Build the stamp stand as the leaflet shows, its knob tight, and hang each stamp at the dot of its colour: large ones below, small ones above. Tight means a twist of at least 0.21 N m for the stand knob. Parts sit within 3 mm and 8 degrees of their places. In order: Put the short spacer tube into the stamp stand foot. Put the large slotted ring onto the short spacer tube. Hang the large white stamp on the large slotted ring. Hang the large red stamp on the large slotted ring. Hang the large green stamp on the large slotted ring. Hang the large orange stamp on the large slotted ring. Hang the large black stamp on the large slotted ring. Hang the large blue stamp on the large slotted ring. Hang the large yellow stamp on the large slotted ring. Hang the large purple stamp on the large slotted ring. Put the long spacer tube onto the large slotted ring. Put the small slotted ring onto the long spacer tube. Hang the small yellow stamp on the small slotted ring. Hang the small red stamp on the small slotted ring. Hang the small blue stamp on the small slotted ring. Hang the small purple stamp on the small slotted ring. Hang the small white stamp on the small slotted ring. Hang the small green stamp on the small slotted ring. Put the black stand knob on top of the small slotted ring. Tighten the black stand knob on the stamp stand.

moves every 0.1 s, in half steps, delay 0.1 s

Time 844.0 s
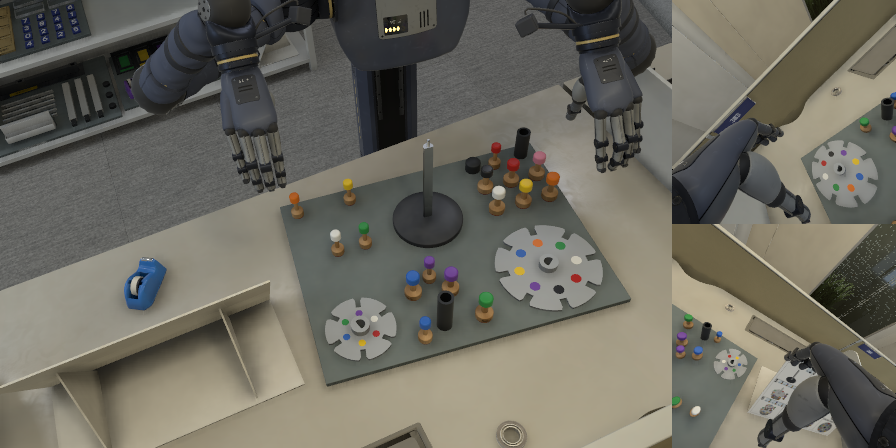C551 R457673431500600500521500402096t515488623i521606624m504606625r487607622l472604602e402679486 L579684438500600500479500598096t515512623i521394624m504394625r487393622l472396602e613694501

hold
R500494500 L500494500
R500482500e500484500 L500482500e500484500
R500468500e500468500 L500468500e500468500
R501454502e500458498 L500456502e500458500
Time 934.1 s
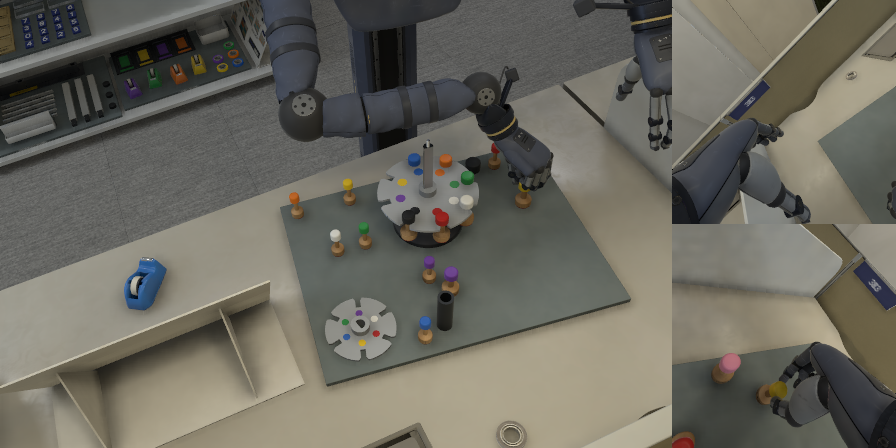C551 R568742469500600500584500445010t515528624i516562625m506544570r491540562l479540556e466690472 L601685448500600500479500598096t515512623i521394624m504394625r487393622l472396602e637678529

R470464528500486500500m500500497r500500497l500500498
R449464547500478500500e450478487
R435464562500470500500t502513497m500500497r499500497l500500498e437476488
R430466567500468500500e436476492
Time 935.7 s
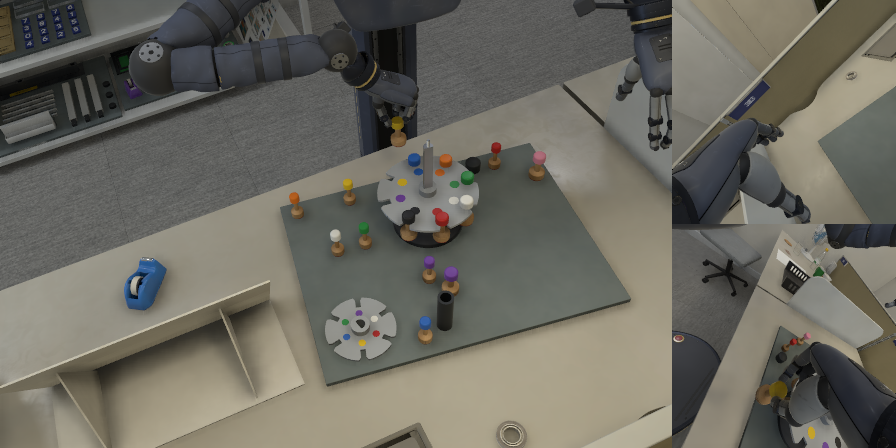C551 R503723497501600500599499514011t515528624i516563625m506545563r490542556l478542551e399665490 L601685448500600500479500598096t515512623i521394624m504394625r487393622l472396602e637678529

R456530421500490502500
R477532420500492500500
R496526435
R508514459
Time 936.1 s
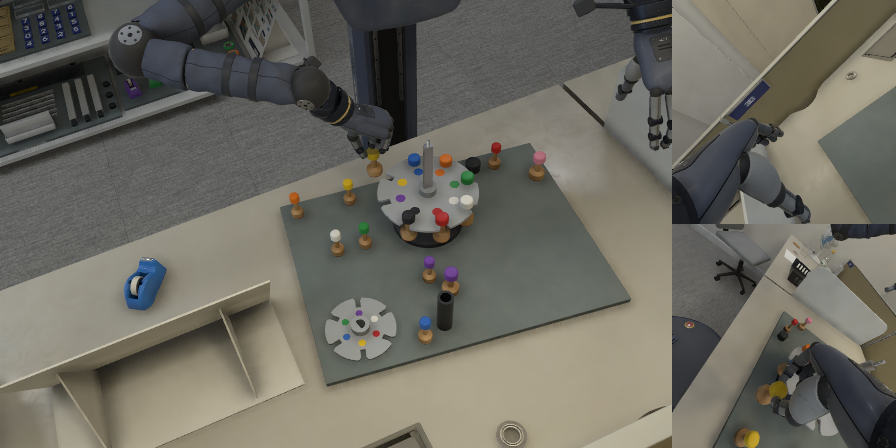C551 R495728483501600500598499520011t515528624i516563625m506545563r490542556l478542551e396665493 L601685448500600500479500598096t515512623i521394624m504394625r487393622l472396602e637678529

R514504479
R513500491t503513497r500501500
hold
R502500499
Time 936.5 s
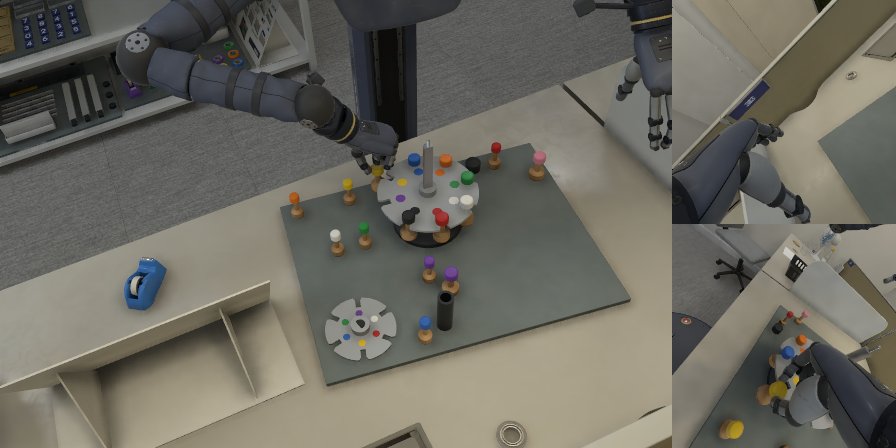C551 R497730476500600500598500521011t515528624i516563625m506545563r490543556l478542551e400666490 L601685448500600500479500598096t515512623i521394624m504394625r487393622l472396602e637678529

hold
hold
hold
R502500500498500501500
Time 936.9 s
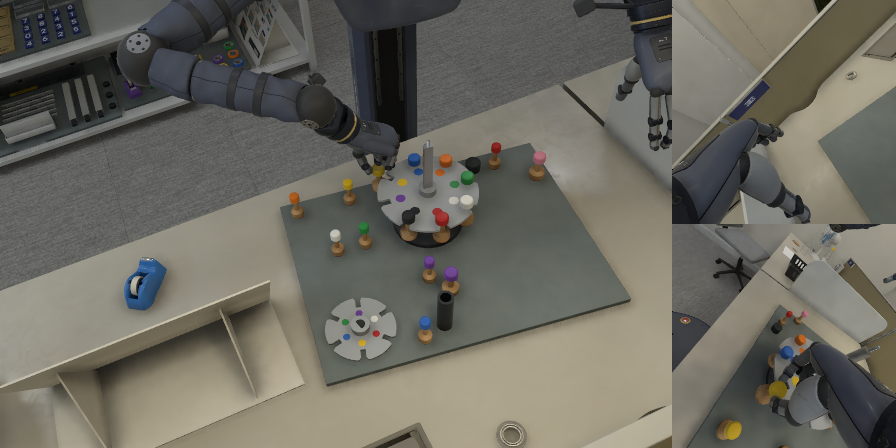C551 R497730476500600500598500521011t516528624i516563625m506545563r490543556l478542551e400666490 L601685448500600500479500598096t515512623i521394624m504394625r487393622l472396602e637678529

R505500497497500503500
R512498495497500503500e516492483
R517498490
R522498487500500502500
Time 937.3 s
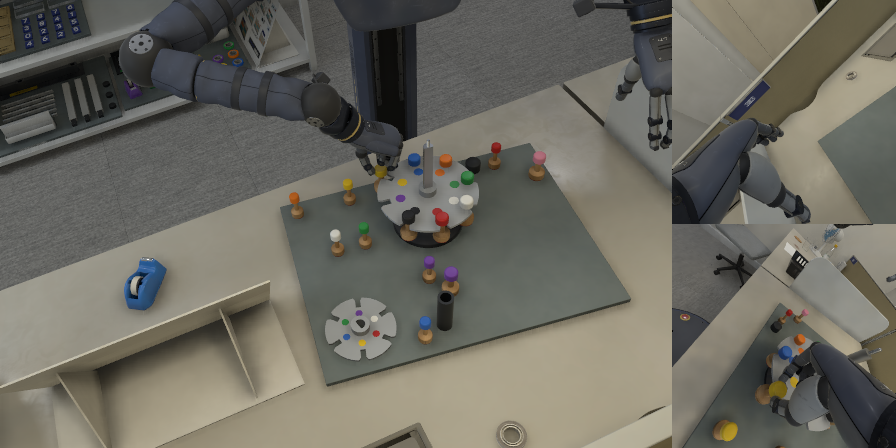C551 R500730475498600498598502521011t516528624i516563625m506545563r490543556l478542551e402665487 L601685448500600500479500598096t515512623i521394624m504394625r487393622l472396602e637678529

R521502489
R515504491
R505506495
R500504498
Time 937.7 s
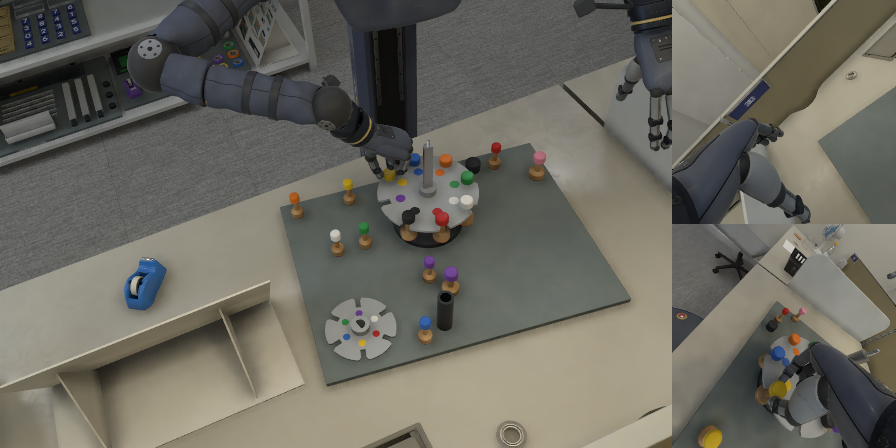C551 R503731473497600498598503521011t516528624i516563625m506545563r490543556l478542551e405666484 L601685448500600500479500598096t515512623i521394624m504394625r487393622l472396602e637678529

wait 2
Rt501510498i501491498
Rt500503499i500497499
Rt500499500i500501500
Rt500498500i500502500
Rt500497500i500503500
Rt500496500i500504500
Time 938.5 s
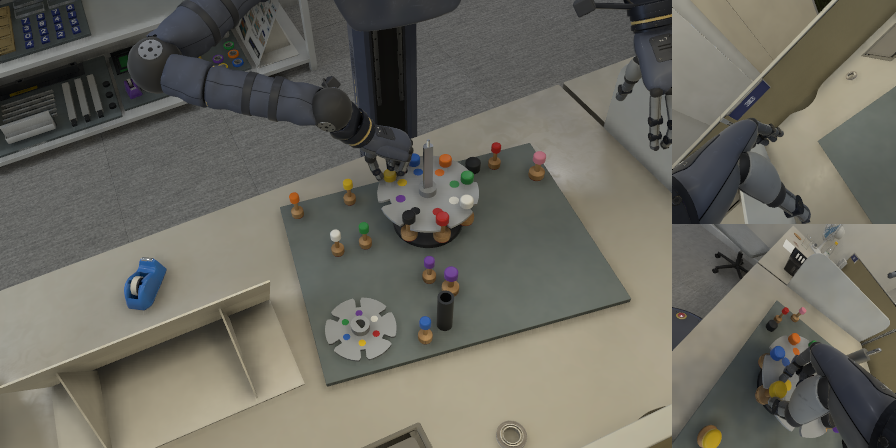C551 R503731473498600498598503521014t516526624i516565625m506545563r490543556l478542551e406666484 L601685448500600500479500598096t515512623i521394624m504394625r487393622l472396602e637678529

Rt500496500i500505500m500499505r500498503l500498504
Ri500505500m500498507r500499503l500499503
Ri499503500m500498507r500498507l501498506
Ri499502500m500500506r500500504l501500503
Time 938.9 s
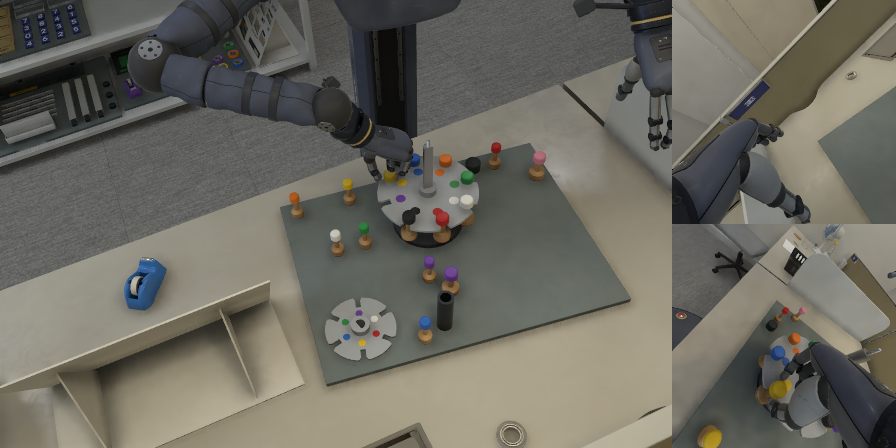C551 R503731473498600498598503521020t516522624i516571625m506543569r490542559l478540554e406666484 L601685448500600500479500598096t515512623i521394624m504394625r487393622l472396602e637678529

R500496500t499500500m500501504r500500504l500500503
R500480500m500500502r500500502l500500502
R492460498m500501502r500500502
R468448488
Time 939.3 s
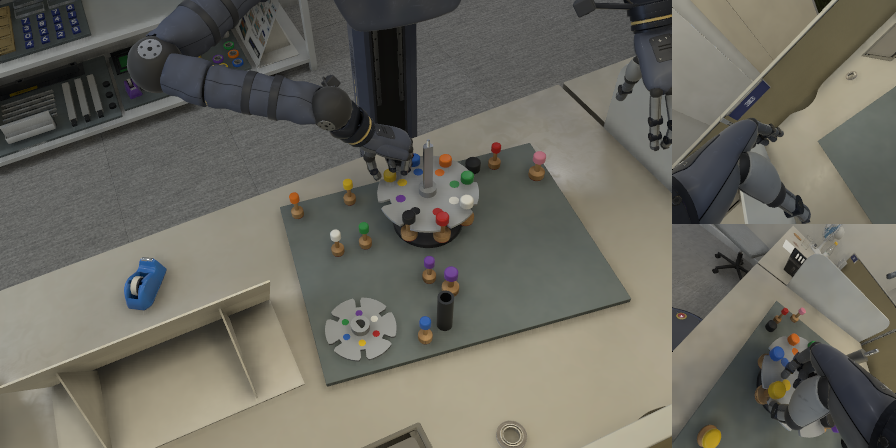C551 R503730473498600498598503521021t515522624i515572625m506543573r490541564l478540558e405665484 L601685448500600500479500598096t515512623i521394624m504394625r487393622l472396602e637678529

R446446470r500499501l500500501
R444454445502500499500r500499501
R457466423
R490484409r500500501
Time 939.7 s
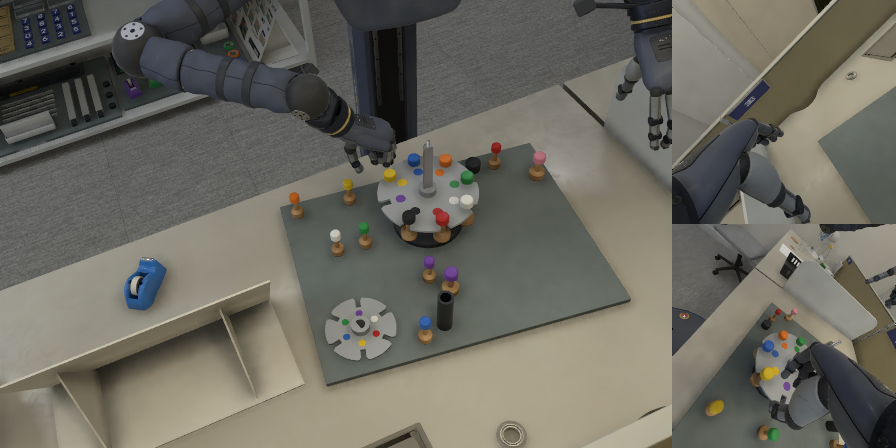C551 R493719466498600498598502521021t515522624i515572625m506544574r490540565l478540559e399661489 L601685449500600500479500598096t515512623i521394624m504394625r487393622l472396602e637678529

R522500402l501499501e551504453
R547514409500500500500e568506443
R564522417e578514443
R574528428500500500500e585518447
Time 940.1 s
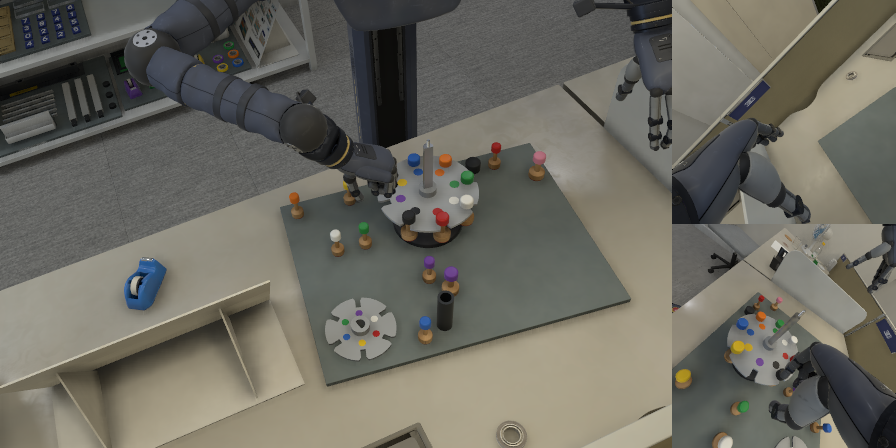C551 R496718446499600500598501521021t515522624i515572625m506544574r490540566l479539560e408661481 L601685448500600500479500598096t515512623i521394624m504394625r487393622l472396602e637678529

R578530435e593520451
R581532438e597522458
R580534442499500498500e597522466
R575536447
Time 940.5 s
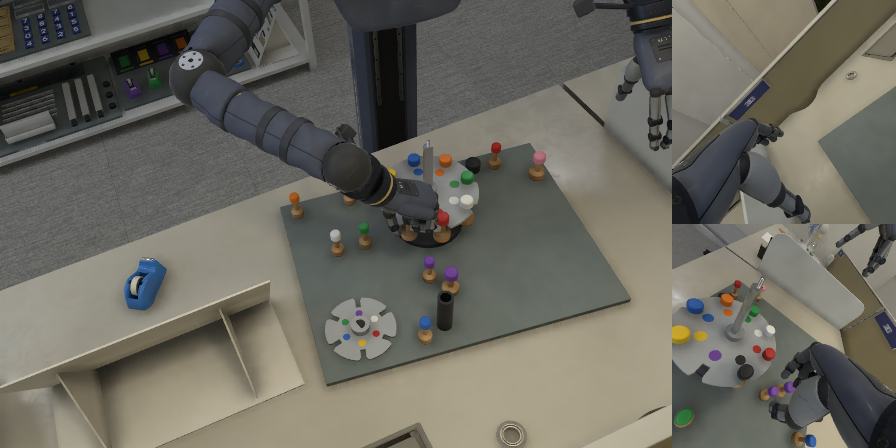C551 R512724430499600501598501521021t515522624i515572625m506544574r490540566l479539560e429666470 L601685448500600500479500598096t515512623i521394624m504394625r487393622l472396602e637678529

R563538454
R540536471
R517534488
R505524497
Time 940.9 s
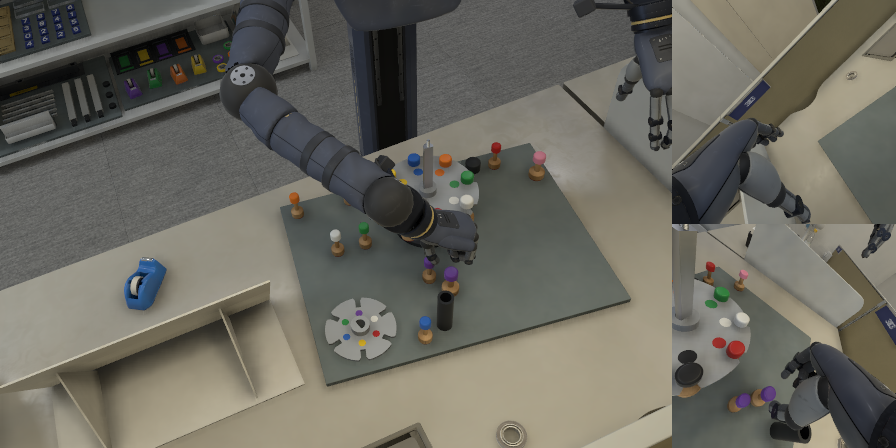C551 R526733420500600501598500521021t515522624i515572625m506544574r490540566l479539560e448672466 L601685448500600500479500598096t515512623i521394624m504394625r487393622l472396602e637678529

R500514502
hold
hold
hold
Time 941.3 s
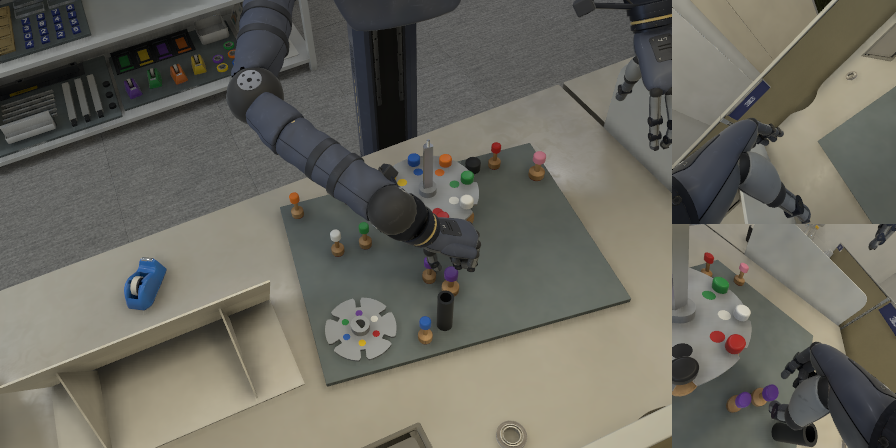C551 R526735420500600500598500521021t515522624i515572625m506544574r490540566l479539560e448673466 L601685448500600500479500598096t515512623i521394624m504394625r487393622l472396602e637678529

R500514498
R500528498
R502530500
R501524502
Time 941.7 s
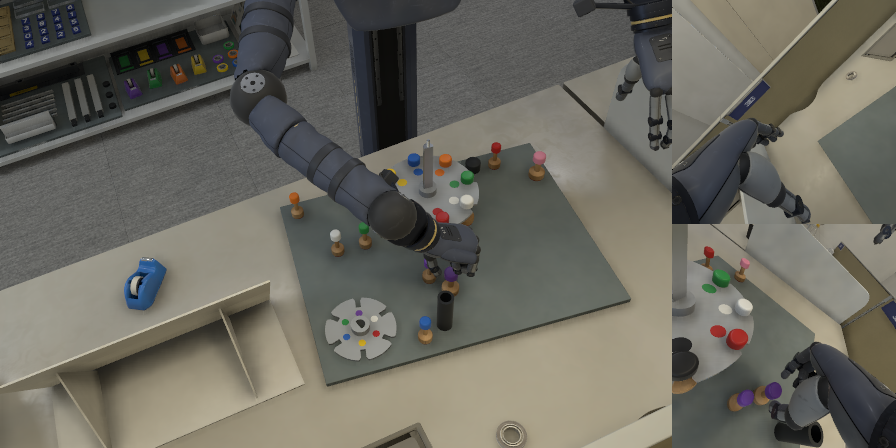C551 R526739420500600500598500521021t515522624i515572625m506544574r490540566l479539560e450675467 L601685448500600500479500598096t515512623i521394624m504394625r487393622l472396602e637678529

R500514500
R500508500
hold
hold
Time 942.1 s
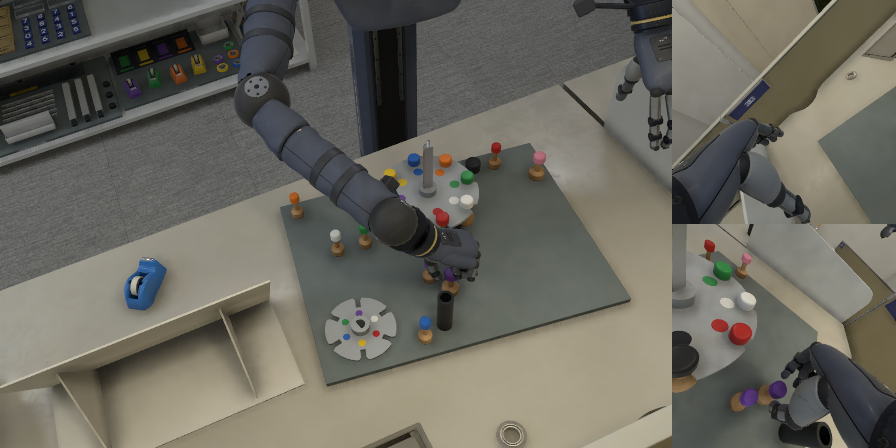C551 R527742420500600500598500521021t515522624i515572625m506544574r490540566l479539560e451677467 L601685448500600500479500598096t515512623i521394624m504394625r487393622l472396602e637678529

hold
Rt500504500i500496500
hold
Rt500504500i500496500
Rt500504500i500496500
